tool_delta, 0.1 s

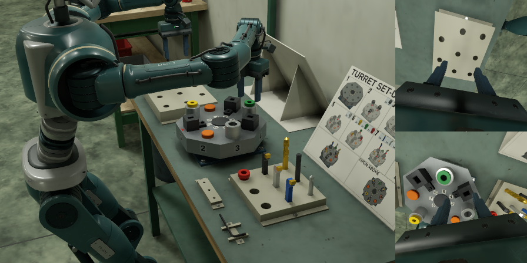R 133 616 1368, 0 100 0, 76 0 -65, 50. L -101 586 1692, 0 100 0, -95 0 -33, 61. Base. Camera 798, -2 47 88, 100 4 0

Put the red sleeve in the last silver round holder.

R447533510500499500500 L500500500500500500500 B500500500
